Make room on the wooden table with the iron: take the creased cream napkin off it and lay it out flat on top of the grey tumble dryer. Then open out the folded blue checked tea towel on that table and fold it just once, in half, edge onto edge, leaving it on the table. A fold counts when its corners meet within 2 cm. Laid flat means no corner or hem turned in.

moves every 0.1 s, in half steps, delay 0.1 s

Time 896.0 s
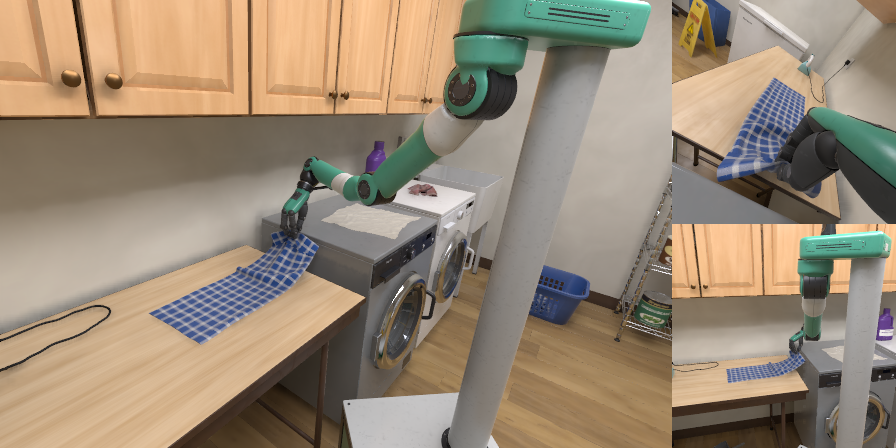C520 R468629569500600500439500421000t519546653i530562655m506563654

Rt503499499i500509500m499513500
Rt503486500i501521500m499520501
Rt503482501i501521500m500517500
Ri500517499m500512500
Rt500494500i500506500
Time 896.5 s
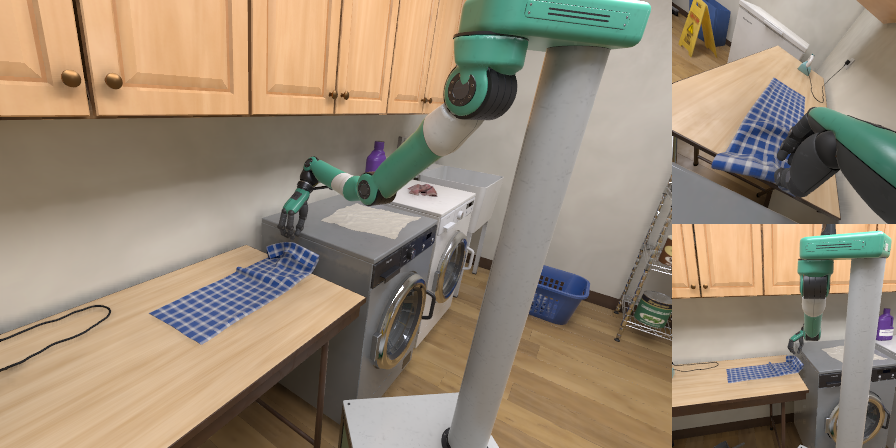C520 R468629569500600500439500421028t522533653i530582655m506581654

Rm500503501
hold
hold
hold
hold
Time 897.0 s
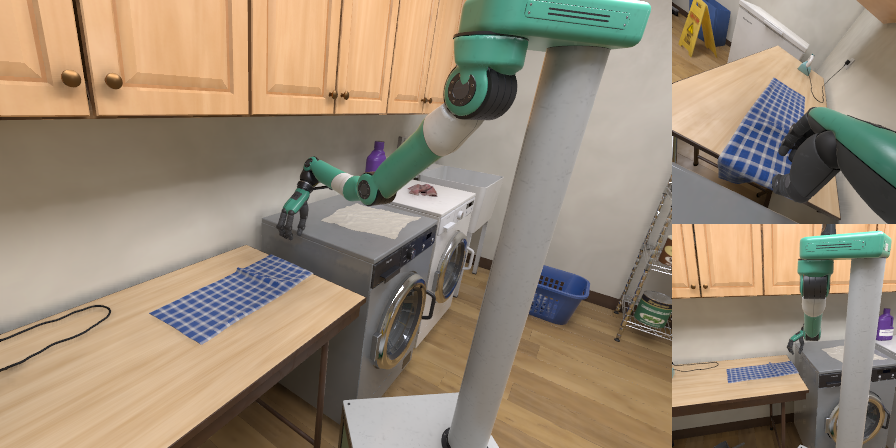C520 R468629569500600500439500421034t522530653i530585655m506586655

hold
hold
hold
hold
hold
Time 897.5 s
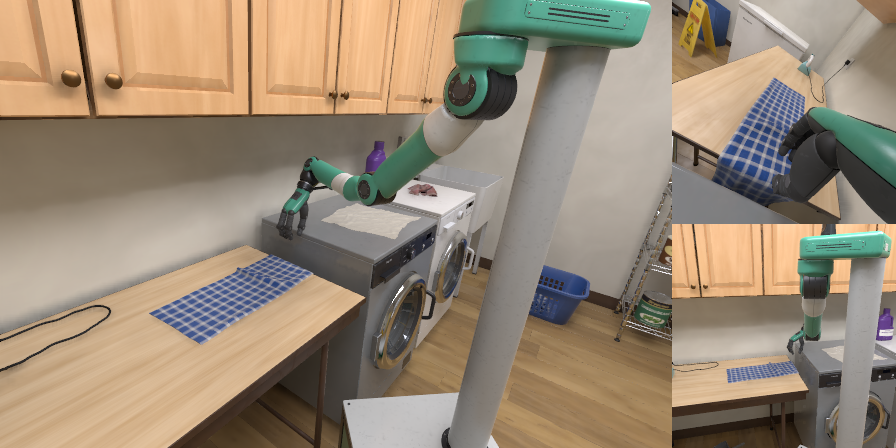C520 R468629569500600500439500421034t522530653i530585655m506586655

hold
hold
hold
hold
hold
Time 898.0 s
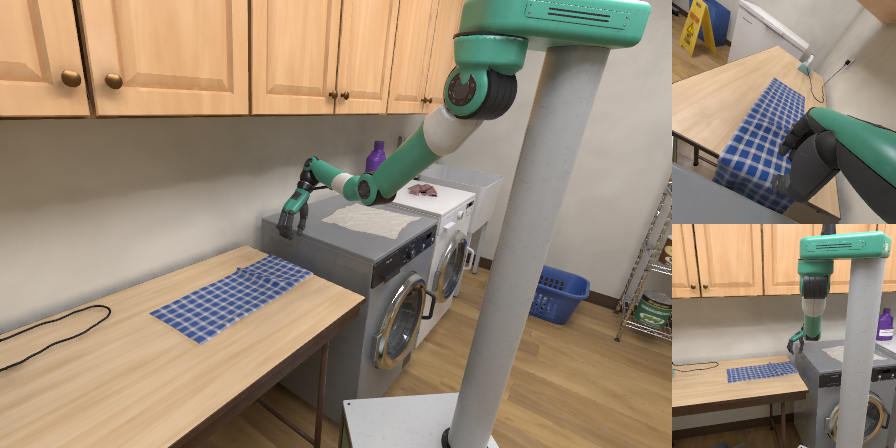C520 R468629569500600500439500421034t522530653i530585655m506586655

hold
hold
hold
hold
R491500483500506500500t500497500i500503500m500503500
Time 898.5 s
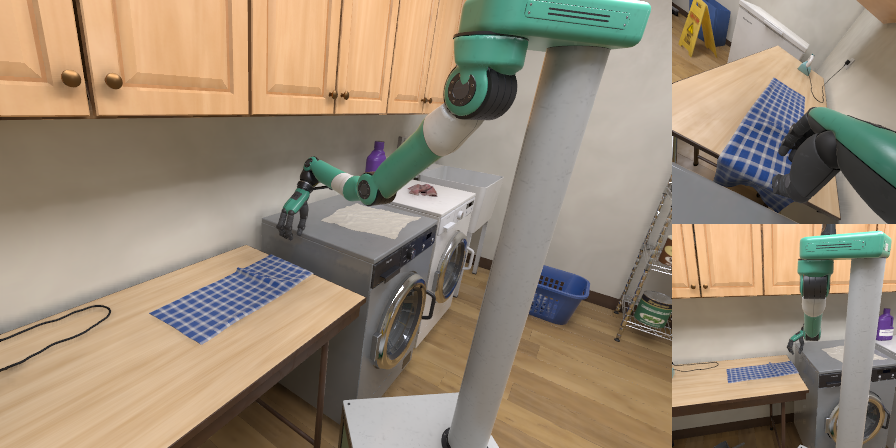C520 R468629569500600500439500421034t522530653i530585655m506586655

R481500462500510500500t500492500i500508500m500508500
R469502440500514500500
R460506423500520500500
R456508412500520500500
R454508409500520500500
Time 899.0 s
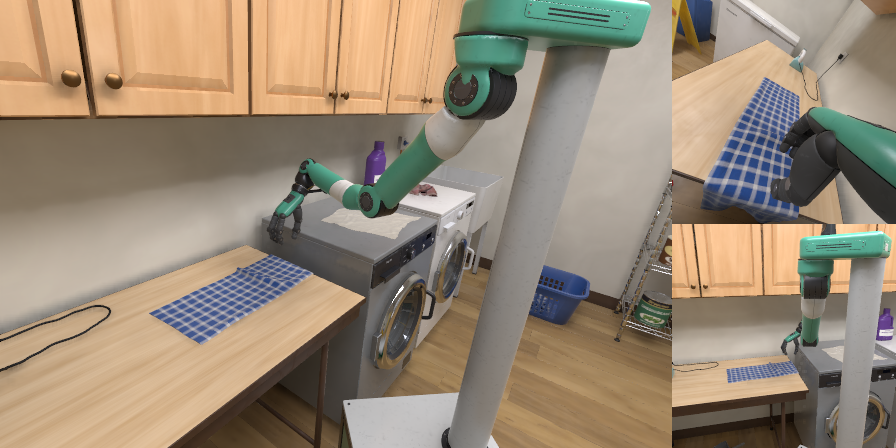C520 R460630554501600500429500430050t522523653i530593655m506593655

R455510411500520500500
R458512411499522501500
R458516411499526501500
R458518411499528501500
R458518411497526503500
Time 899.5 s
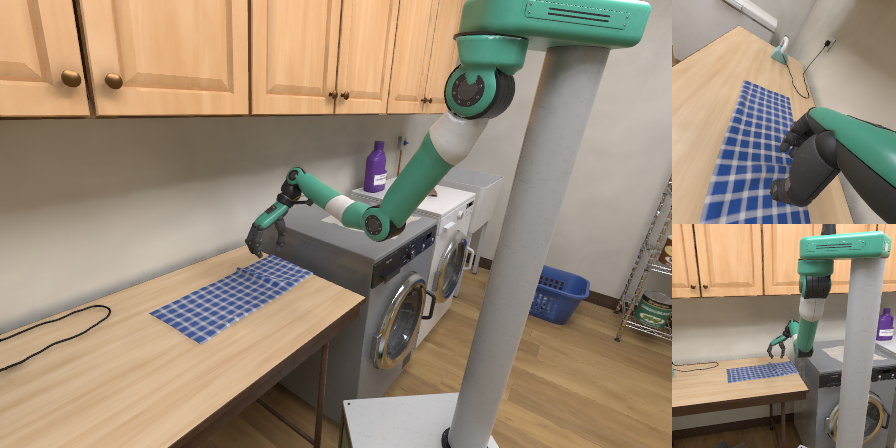C520 R447634529501600500415501448050t522523653i530593655m506594655

R456520409497524503500
R456522409499524501500
R458520411499524501500
R458520411499524501500
R458520411499524501500
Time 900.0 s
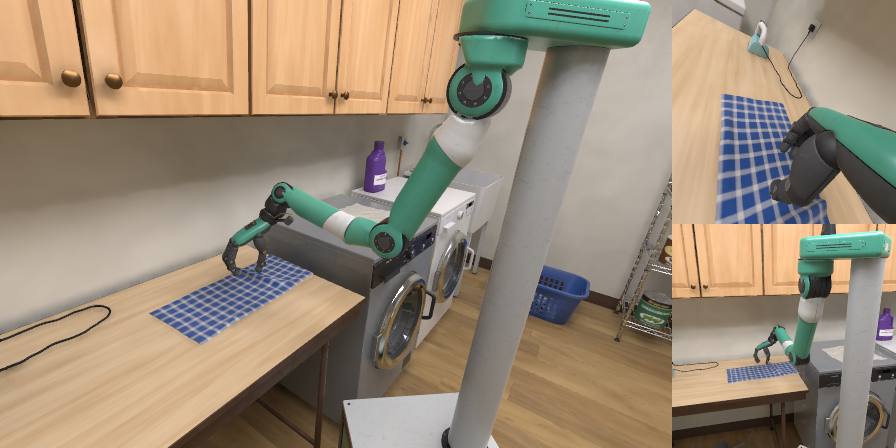C520 R435639504501600498405500470050t522523653i530593655m506594655

R456520409499524501500
R458522411499524501500
R462530423500520503500
R471538440500516503500
R484546468
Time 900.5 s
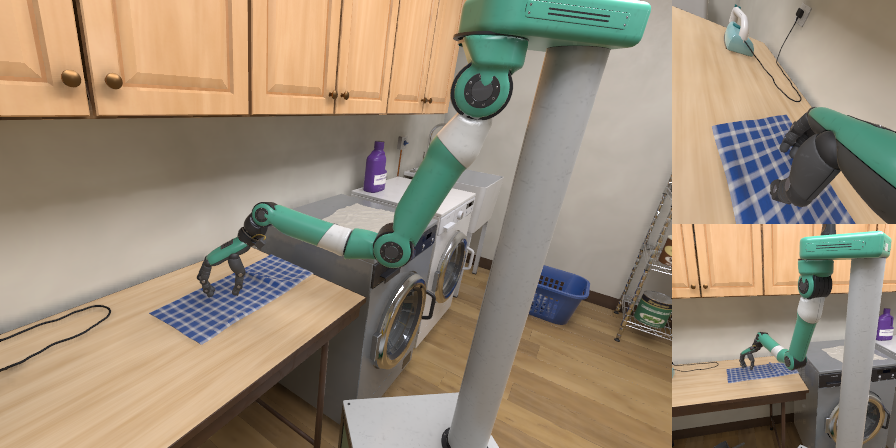C520 R423646481500600498400500491050t522523653i530593655m506594655

R495548490500502500500
R500538500
R499526501
R500514503
hold
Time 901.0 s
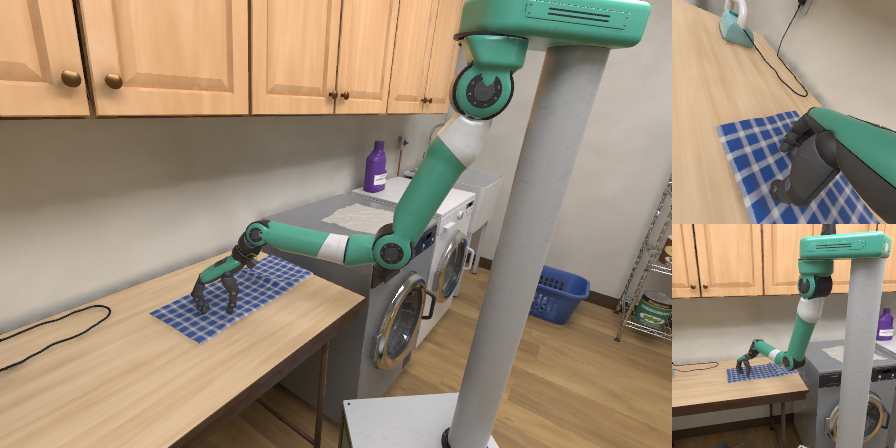C520 R422656478500600498400500493050t522523653i530593655m506593655

hold
hold
R497502497
R493504493t499500501
R487506488
R481506482
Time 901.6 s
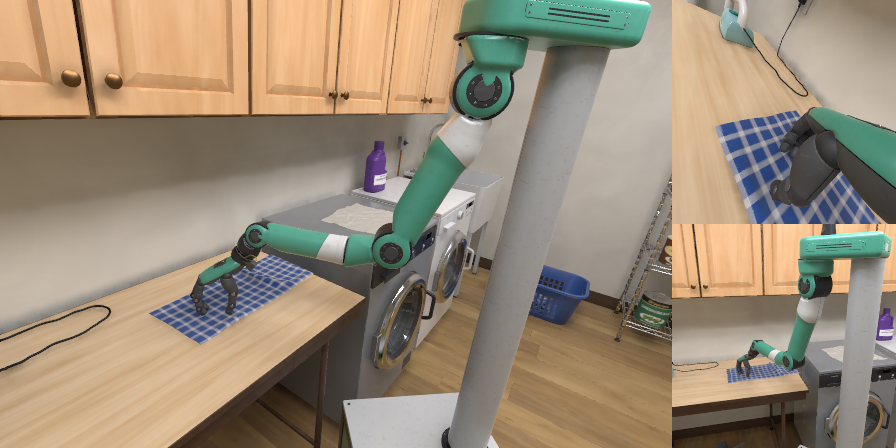C520 R421656477500600498400500493052t520520653i530593655m506593654

R472506474499502501500t502504500
R465506467
R459504464t503505500
R458504463500502503500
R459504464t503505499
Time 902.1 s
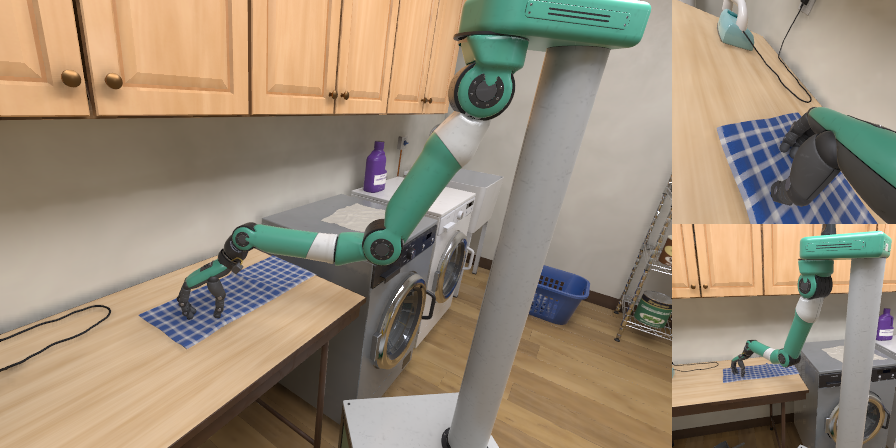C520 R411656470500600498400500494051t520521654i530593655m506593654

R461506463499502501500t503505499
R459506464t503504499
R458504463
R458506463500502503500
R459506464t502501500
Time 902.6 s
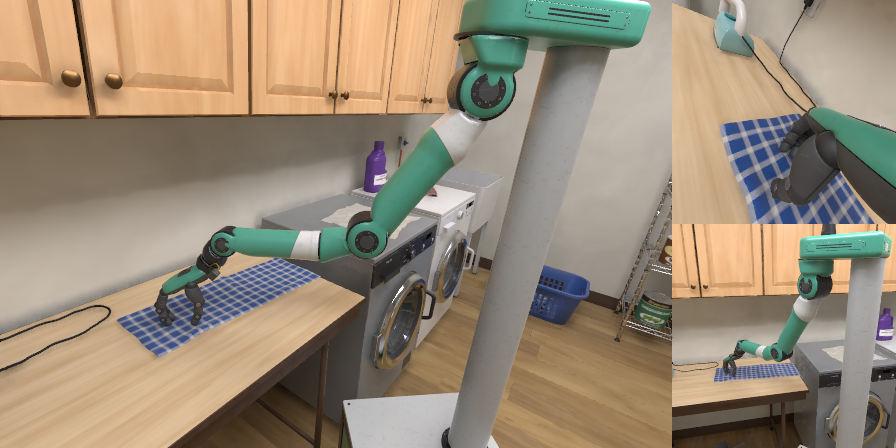C520 R400656461500600498400500496047t522525653i530593655m506593654

R461506463500502500500t502501500
R459506462t502501500
R461506463499502501500t501500501
R459506464
R462506467
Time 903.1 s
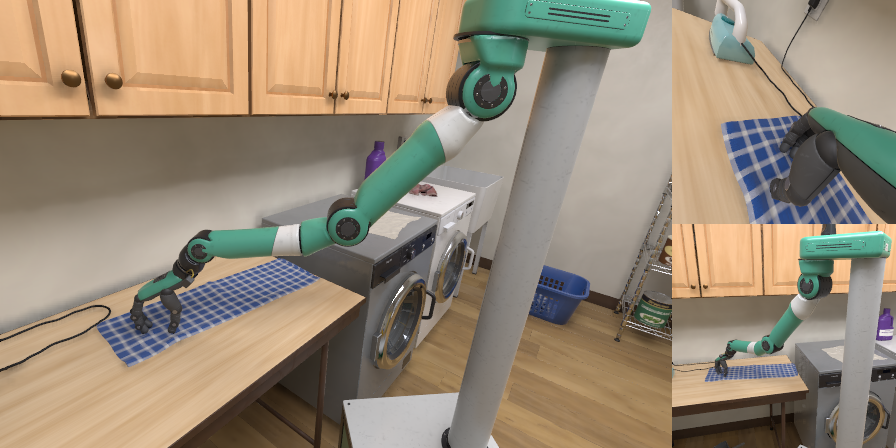C520 R388656451500600497400500498049t522523653i530593655m506593654

R469506471501502501500t501502500m500502500
R480506478
hold
R500506497499500501500
Rt501503500
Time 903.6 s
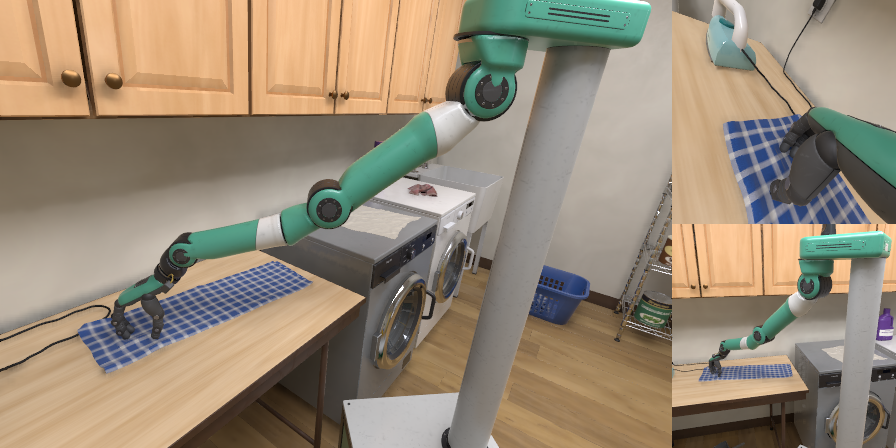C520 R382656446500600498400500499051t521522654i530593655m506594654

hold
R503494500m500500501
R507476501
R516456509t500500499m500499500
R529442525t499499500
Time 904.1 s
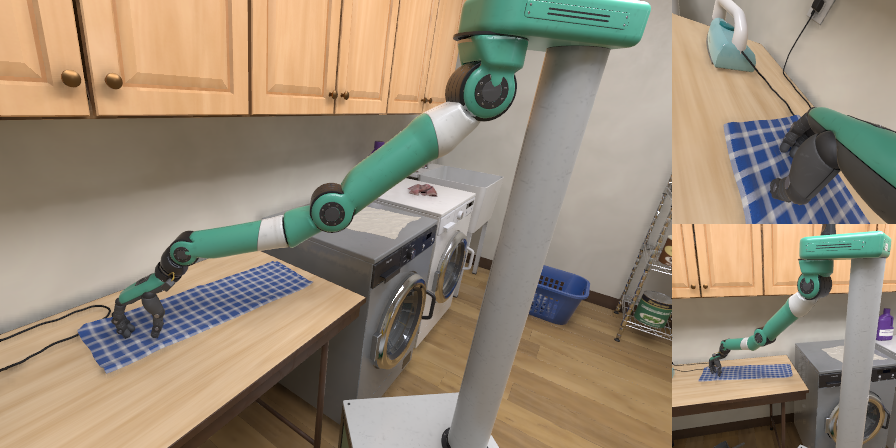C520 R383652446500600498400500499049t522525654i530593655m506594655

R536450534500510500500t499498500
R534472537500524500500
R534490543500532500500
R541496555500534500500
R549498565500534500500
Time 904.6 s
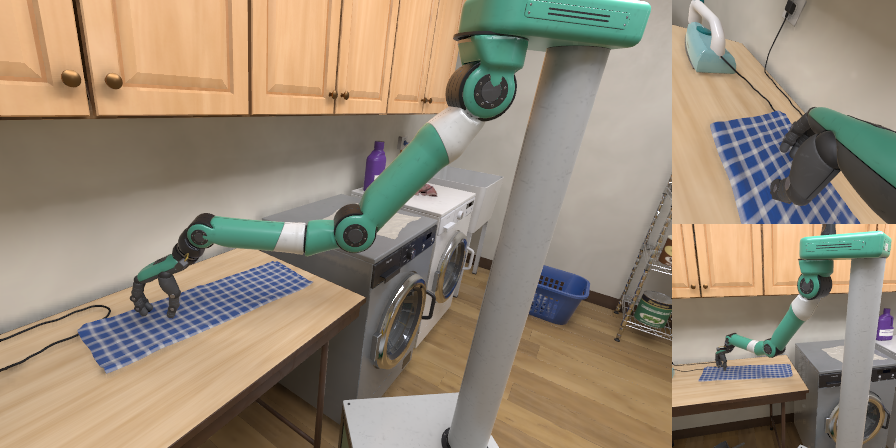C520 R393644457498600497401499517050t521523653i530593655m506593655

R551496568501534499500
R551496568501534499500
R549496568501536499500
R550496569500536497500
R551496568500534500500
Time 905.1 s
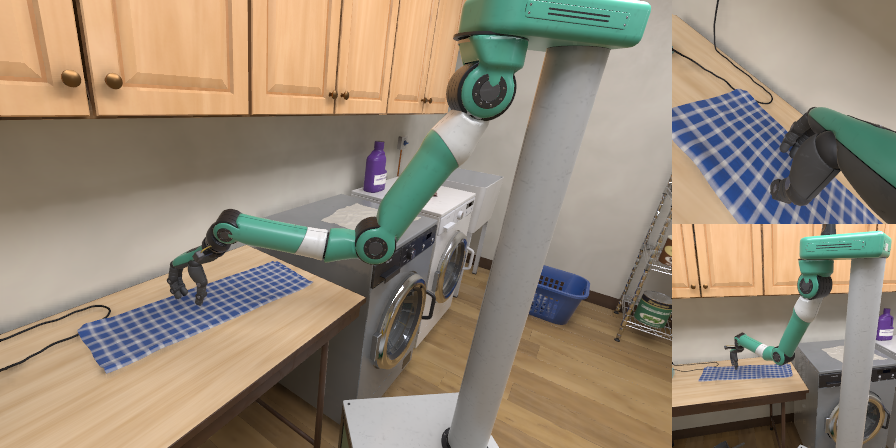C520 R407642475497600498413499549050t521523653i530593655m506593655

R551496568501534499500
R549496568501534499500
R549496568501534499500
R551496568501536499500
R549496568501536499500
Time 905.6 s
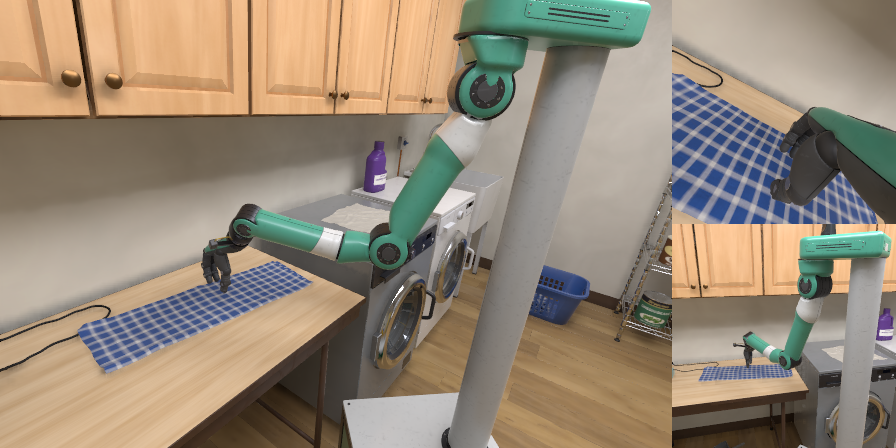C520 R422641494497600498433499574050t521523653i530593655m506593655

R549496568501534499500
R551496568501534499500
R551496568501534499500
R549496568501536499500
R549496568500536500500
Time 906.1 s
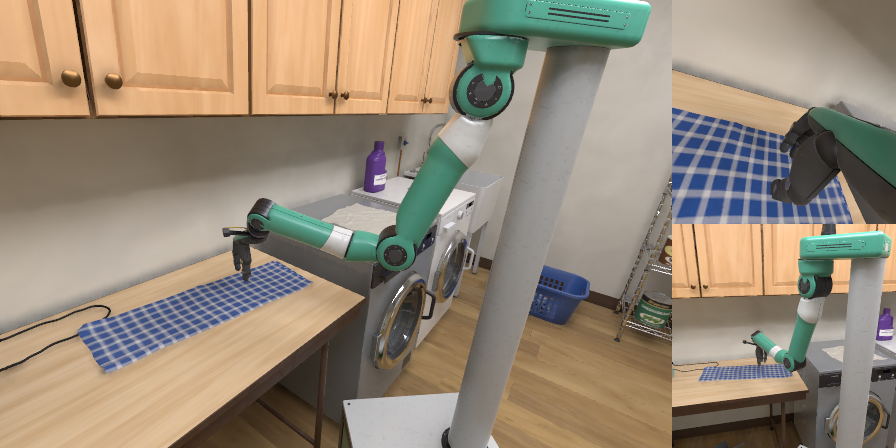C520 R436640513496600499461499592050t521523653i530593655m506593655

R549496565500534500500
R547496564501532499500
R540496554501526499500
R527496539501520499500
R515498522501512499500
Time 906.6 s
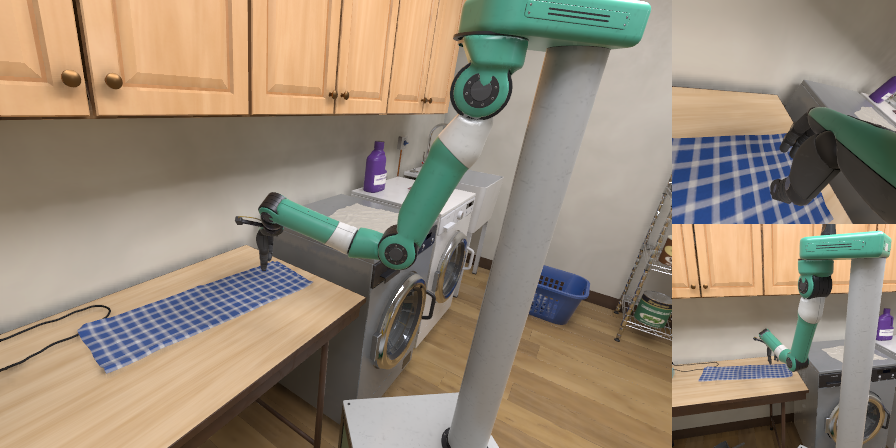C520 R449639529496600500490499599050t521523653i530593655m506593655

R505500510
hold
hold
hold
R500514500
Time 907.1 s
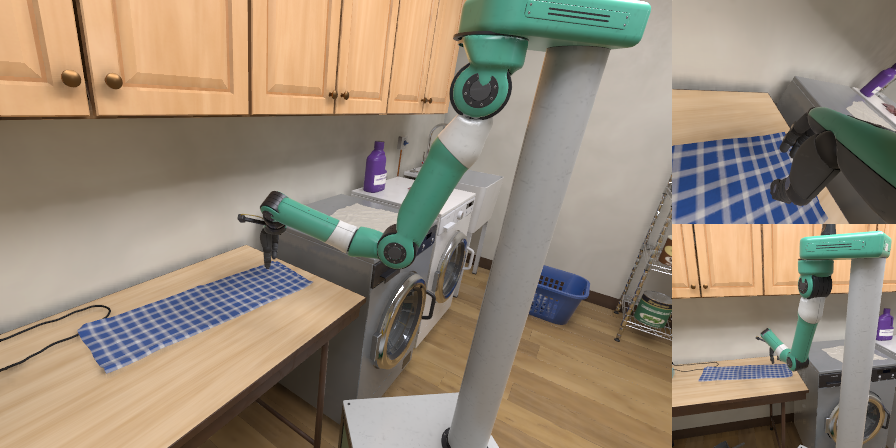C520 R450639531496600501493499600050t521523653i530593655m506593655

R500532500
R499548499
R499554499
R500548500
R500538500
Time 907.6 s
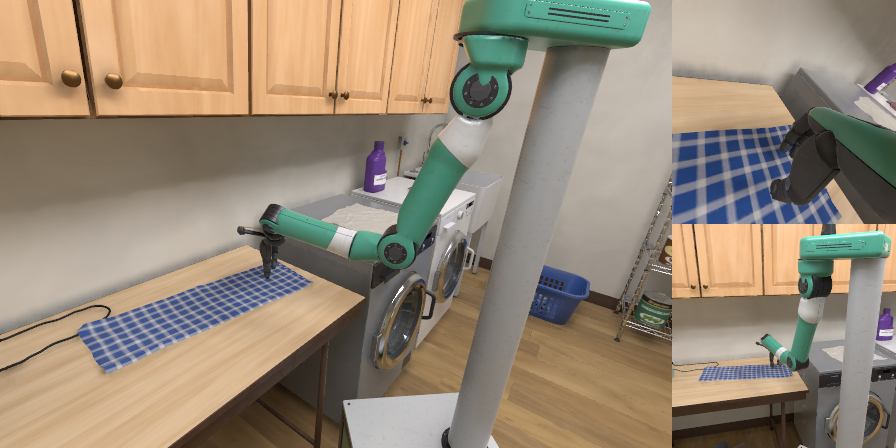C520 R450651531497600501493499600050t521523653i530593655m506593655

R500528500
R500520500
R500510500
hold
hold
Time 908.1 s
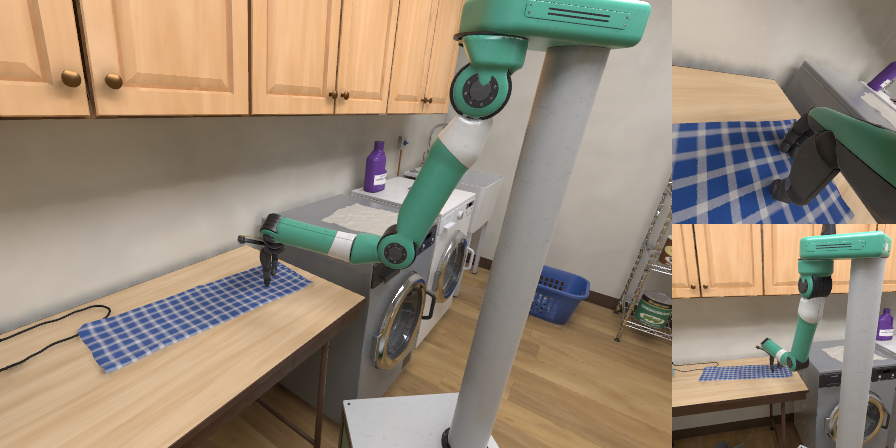C520 R450656531496600501493499600050t521523653i530593655m506593655

hold
R499500499
R494504503
R490506507500496500500
R482508513500494500500
R472508518500492500500
R469506521500490500500t502501500
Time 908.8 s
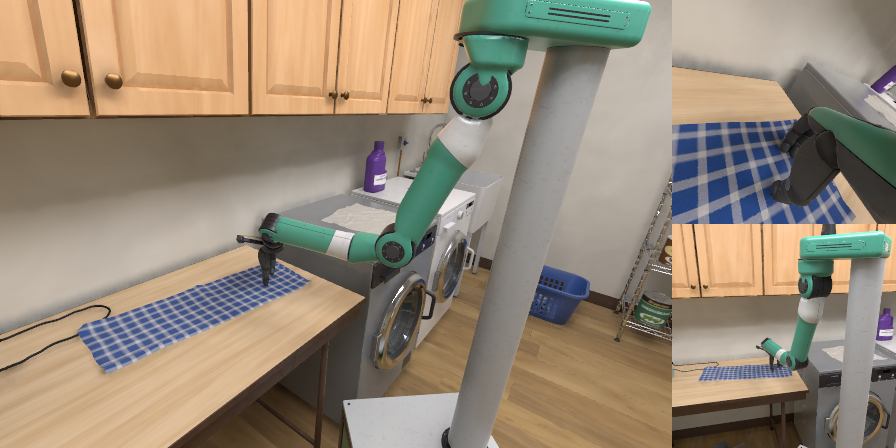C520 R447656533496600500490499599051t520521653i530593655m506593654

R469506521500490500500t503502500
R468506522500490500500
R468504522501490501500
R471504519501492501500t502502500m500502501
R474504516501492501500
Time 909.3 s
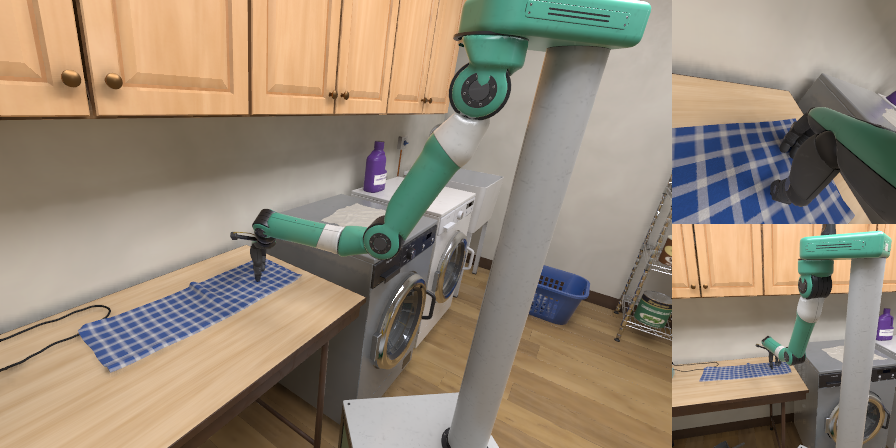C520 R438656539496600500480499598050t521522653i530593655m506592654

R485504510
hold
R500504500500500500500
Rt501502500
R500502500t500504500i500497500m500498500
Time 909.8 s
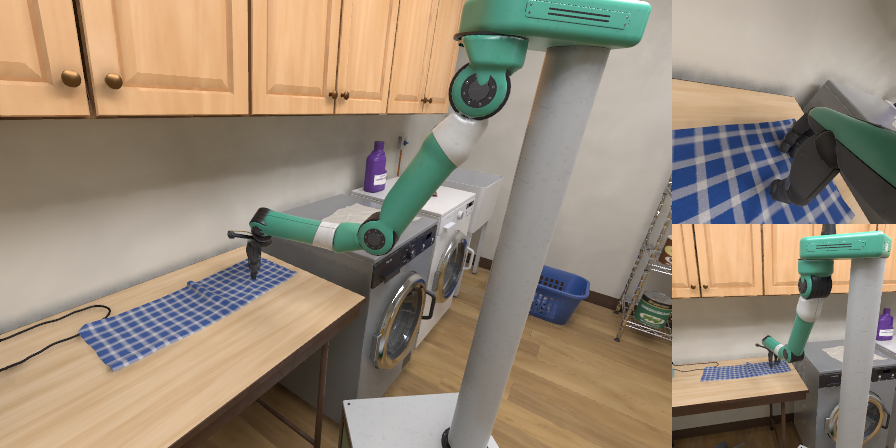C520 R435656541496600500478499597050t522523653i530593655m506593655

R500484500t500509499i500494499m500497499
R499462499t501518497i500488498m500494499
R487448488500496500500t501521495i500486497m500492498
R474446475500492500500t499494501i500504501m500500501
R474464475500488500500m500503501
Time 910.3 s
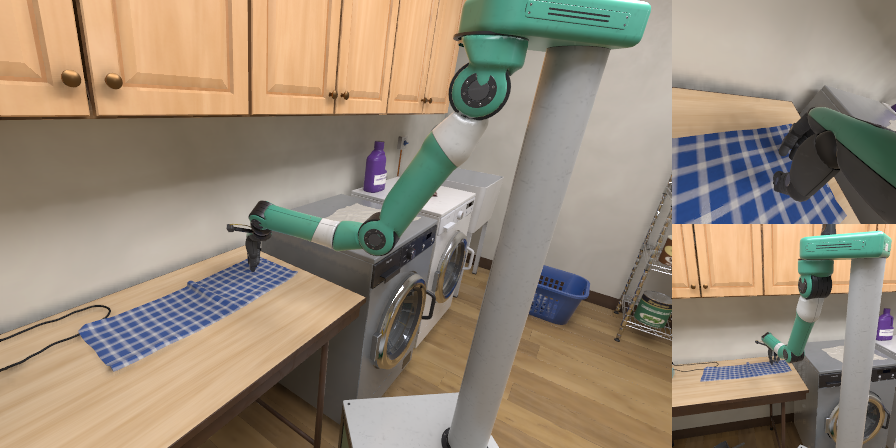C520 R433647539496600500476499597020t523542650i530580652m506586653

R487488488500490500500
Ri500503500
R500500500500500500500
hold
hold
R491500492500496500500t500494500i500506500m500506500
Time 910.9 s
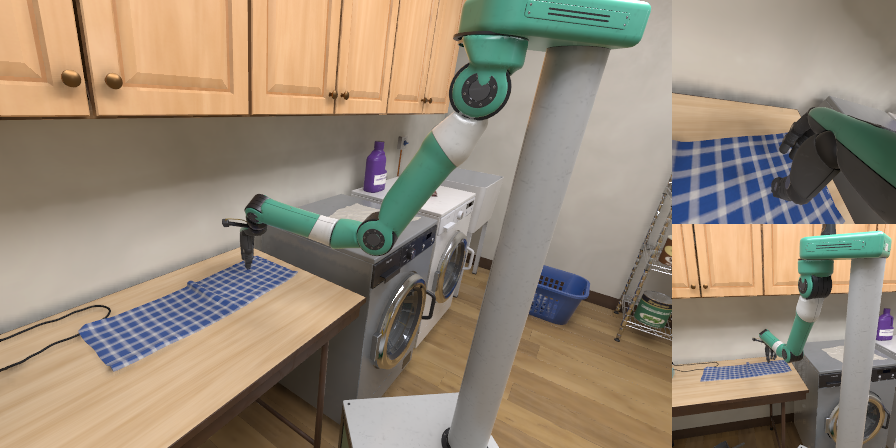C520 R430645537496600500471499596044t521526653i530590654m506590654

R480498478500488500500
R463498460501480499500
R449498443501474499500
R442498434501470499500
R441498431501470499500
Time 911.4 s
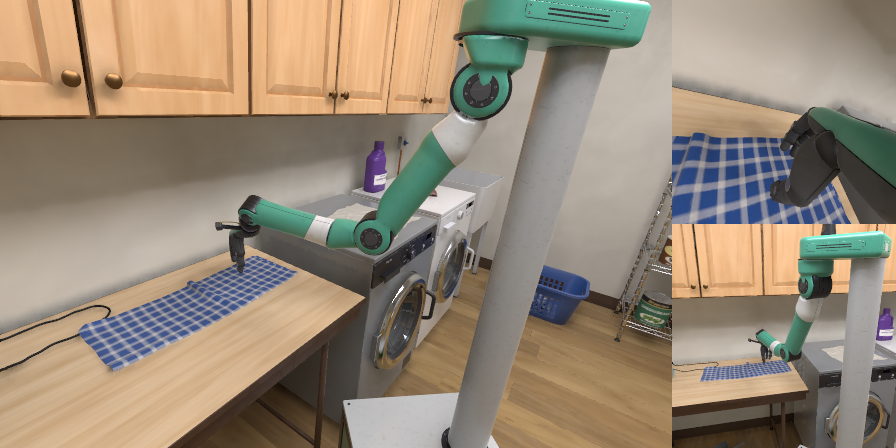C520 R421644527497600500455498589055t521520653i530596654m506596654

R439498431503468500500
R436498431503468500500
R437498432501468499500
R439498431501466499500
R446502438500470500500
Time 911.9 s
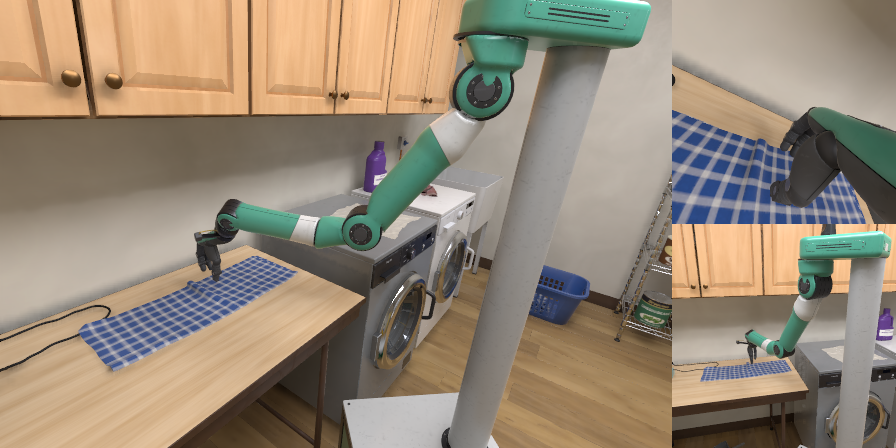C520 R403644508499600503429497571055t521520653i530596654m506596654

R453512450500476500500
R464526463500484500500
R472538471
R480540481
R487536488
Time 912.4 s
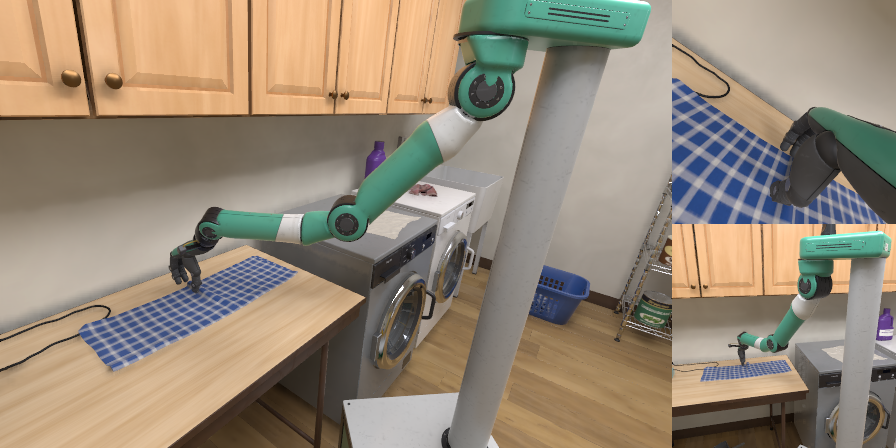C520 R392651496500600503419498559055t521520653i530596654m506596654

R493522493
hold
hold
R504504498
R504508496
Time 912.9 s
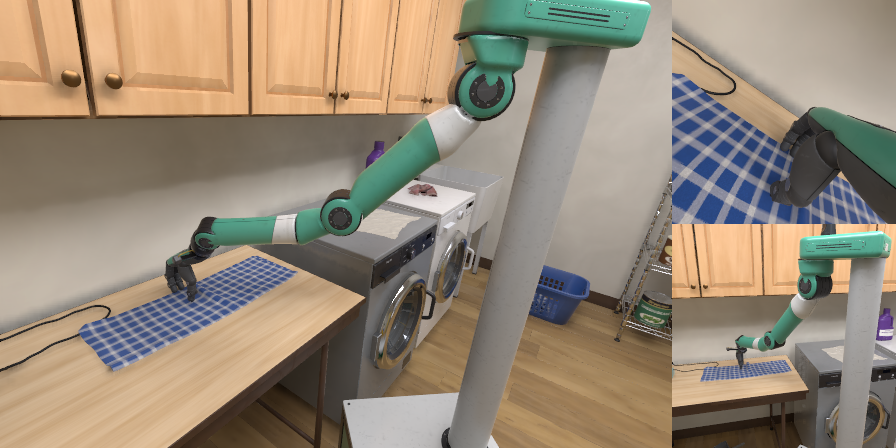C520 R391654495499600503419498559055t521520653i530596654m506596654

R503508497
R501506499
R500504500
hold
hold
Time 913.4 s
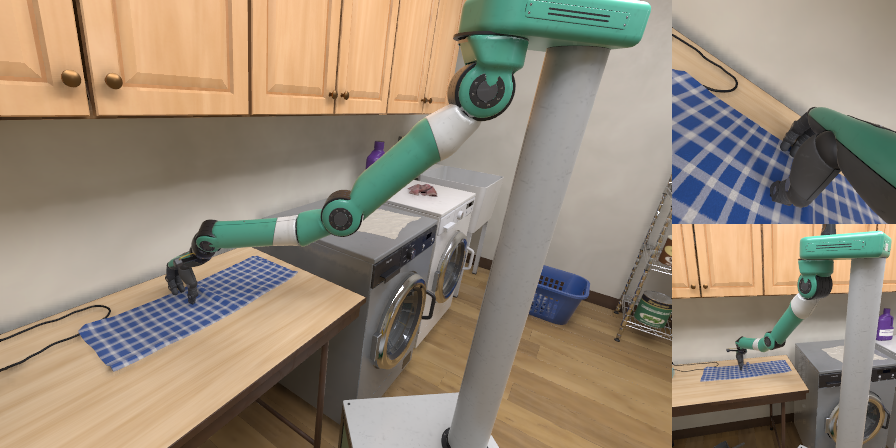C520 R391656494499600503419497559055t521520653i530596654m506596654

R501502501t501500500
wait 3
R501502499t500503500i500498500m500497500
R506502497499500501500t500509500i500492500m500492500
R507502496t500512500i500488500m500488500
R506502497t500512500i500488500m500488500
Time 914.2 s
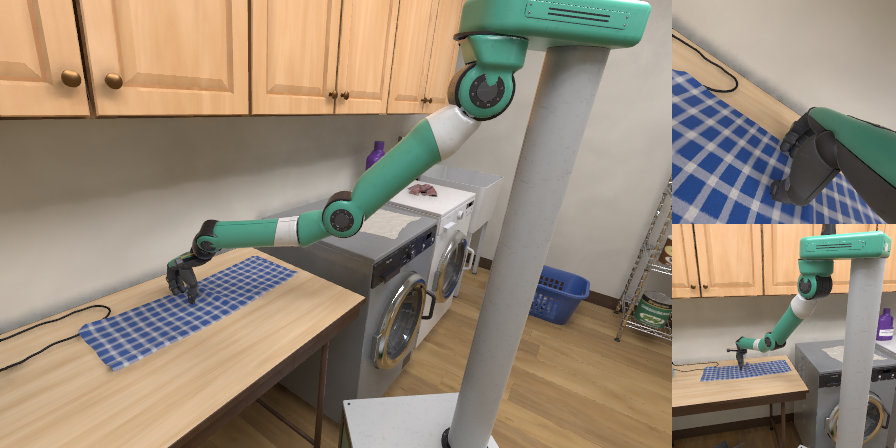C520 R392656494499600502419497559043t521526653i530590654m506589655

R504502496501500501500t500511500i500490500m500495500
R506502497t500504500i500495500m500495500
R506502497500500503500t500505500i500496500
R506502497t501506498i500497499m500497499
R506502497500500503500t502518495i500489497m500494498
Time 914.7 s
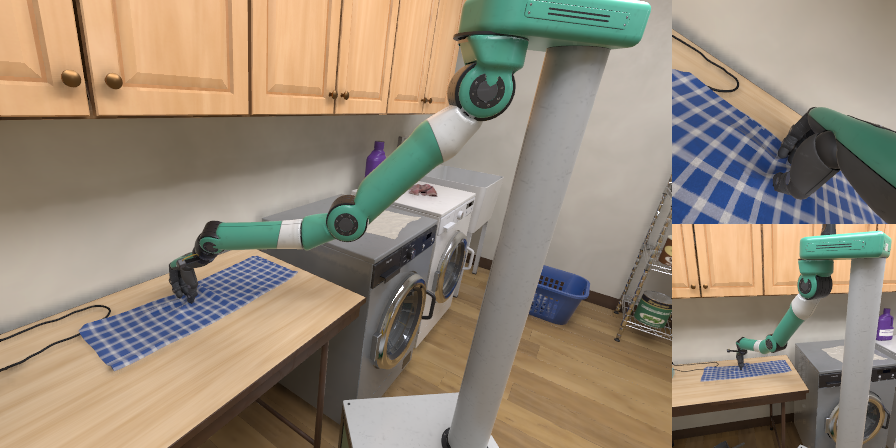C520 R393656493497600502419496559024t521535653i530580654m506580654

R504502496t503526492i500483495m500491497
R504500496503500503500t501519494i500487496m500493498
R503500497t500507498i500495499
Rt500499501i499498500m500500501
Rt499496502i500500501m500501501
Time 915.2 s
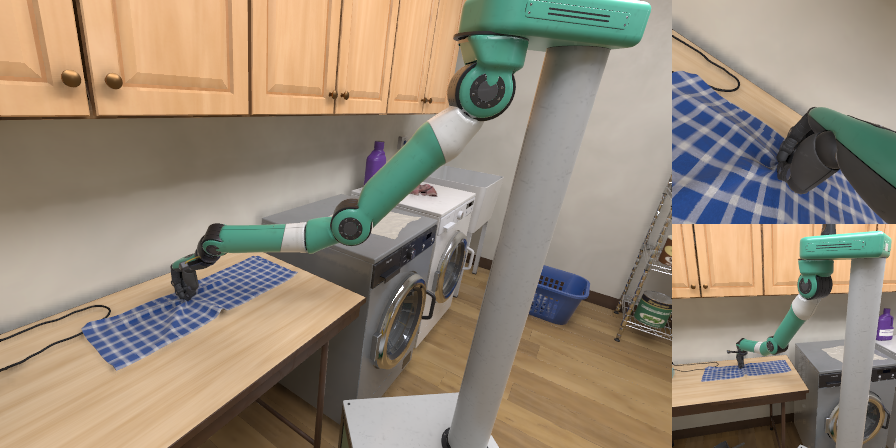C520 R394656492495600504419494559000t523552649i530570652m506572652

Rt499495502i500501501m500501501
Rt499495502m500500501
Rt500495502i500502501
Rt500496502m500500501
R503500500t500496501
Rt500497501
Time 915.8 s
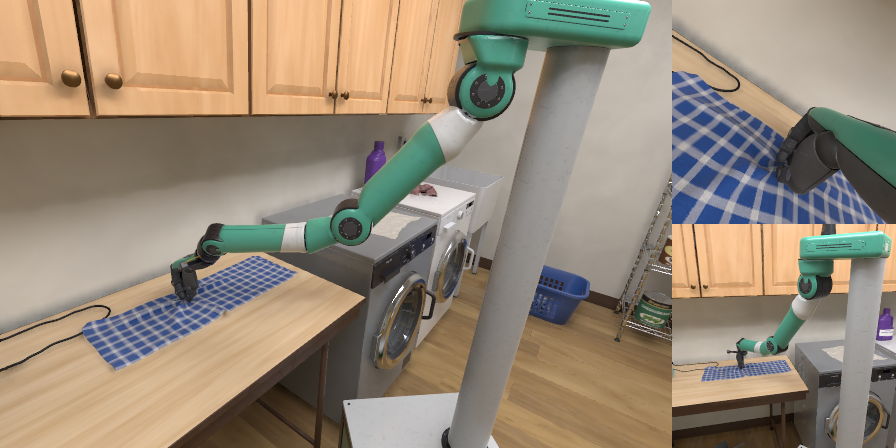C520 R394656492495600504419494559006t522546652i530571654m506573654

R500502500i500501501
hold
Rt500502500i500498500m500499500
Rt501512497i500491497m500495499
Rt503523492i499484494m501491497
